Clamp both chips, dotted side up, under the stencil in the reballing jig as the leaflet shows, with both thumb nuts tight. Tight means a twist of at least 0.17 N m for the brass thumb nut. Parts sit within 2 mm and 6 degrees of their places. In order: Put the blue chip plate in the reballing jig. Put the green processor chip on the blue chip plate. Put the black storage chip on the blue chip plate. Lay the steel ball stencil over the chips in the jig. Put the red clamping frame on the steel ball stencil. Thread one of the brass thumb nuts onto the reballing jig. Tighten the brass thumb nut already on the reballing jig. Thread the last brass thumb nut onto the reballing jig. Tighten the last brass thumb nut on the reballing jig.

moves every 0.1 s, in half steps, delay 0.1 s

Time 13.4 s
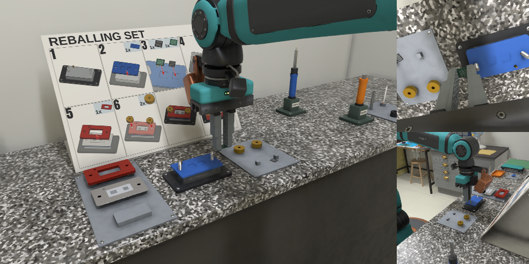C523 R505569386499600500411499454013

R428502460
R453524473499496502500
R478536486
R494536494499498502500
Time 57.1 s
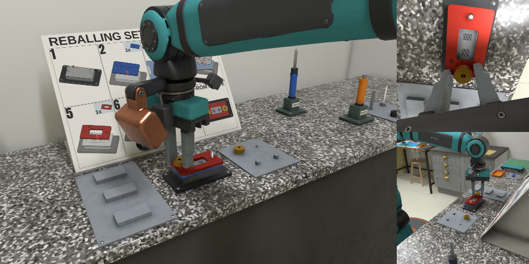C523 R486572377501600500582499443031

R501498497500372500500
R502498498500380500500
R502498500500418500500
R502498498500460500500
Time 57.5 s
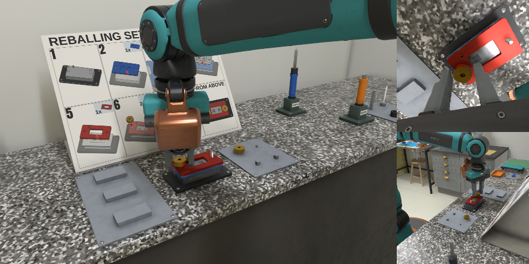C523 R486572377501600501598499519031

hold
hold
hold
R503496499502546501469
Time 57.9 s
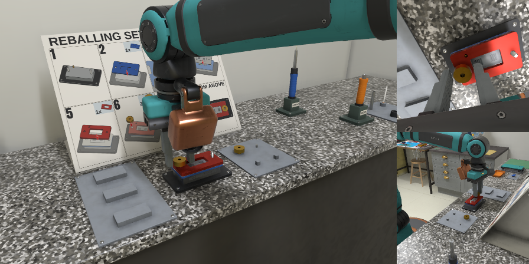C523 R486572377501600501593499536031

R502496501500590500500
R503496499500624500500
R502496498500628500500
R502496500500628500500
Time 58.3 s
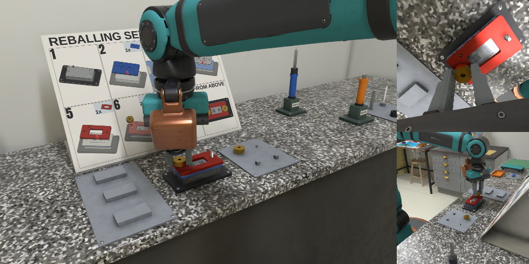C523 R486572377501600500600499493024

R502498499500628500500
R502498499500628500500
R502498499500628500500
R503498500500628500500
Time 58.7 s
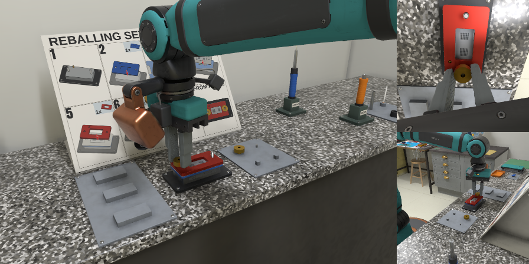C523 R486572377501600499564499423024

R503498499502628501500
R502498501502628501500
R502498500500628500500
R502498500500628500500
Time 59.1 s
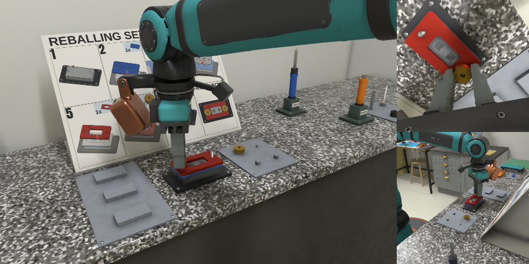C523 R486572377500600498489498401024

R503496501500628500500
R503496501502628499500
R501496502503628500500
R502498501503628500500
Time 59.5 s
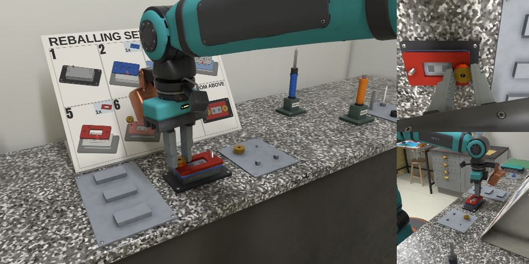C523 R486572377499600498420498440024

R504498502503628499500
R504498501500628500500
R504498502500628500500
R504496501500628500500
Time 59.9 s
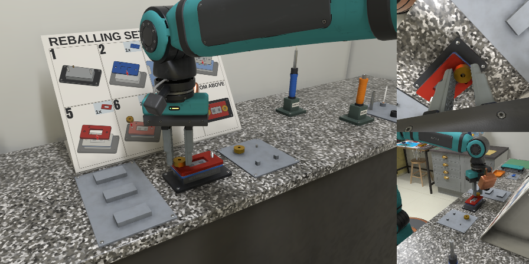C523 R486572377498600499401498516024

R503496501501628497500
R503496501501628497500
R503496500500628497500
R503496499500628500500
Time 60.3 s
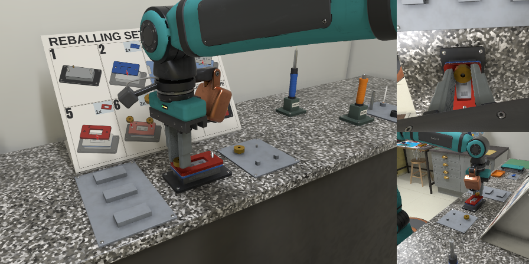C523 R486572377498600500443499582023

R504496500500628500500
R504496501500628500500
R504496500500620500500
R504496499500584500500
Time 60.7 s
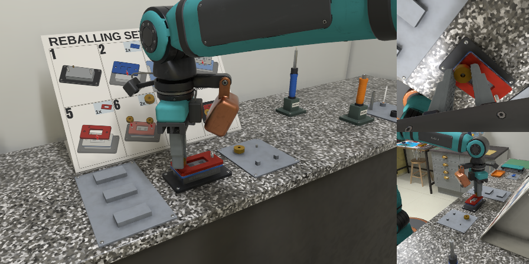C523 R486572377499600501520499598023

hold
R503496501500510500500
hold
hold
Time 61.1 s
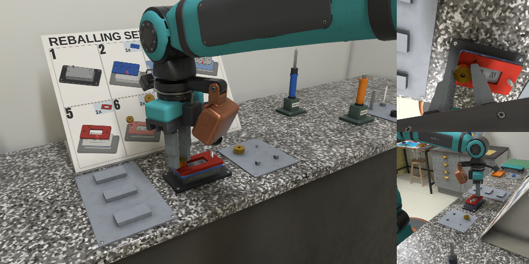C523 R486572377500600502555499584023

R504496499500454500515
R504496499500410500507
R503498498500376500500
R501498497500372500500
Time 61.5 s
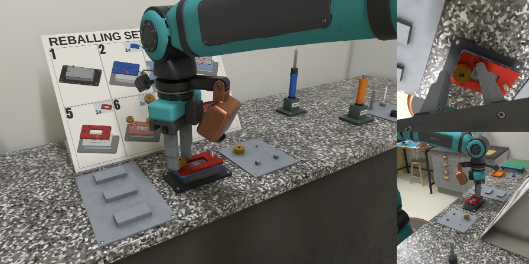C523 R486572378500600501534499594037

R500498498502372500500
R500498498502372500500
R502496499502372501500
R503496499500372500500
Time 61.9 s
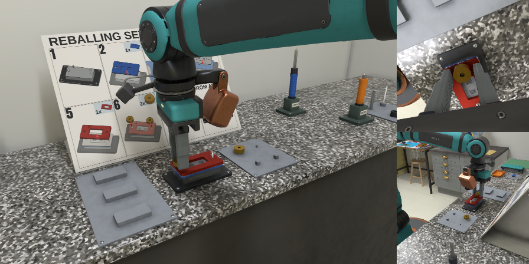C523 R486572378499600501455499589030

R503496500500372500500
R502498499500372500500
R502498499501372502500
R501498498501372502500
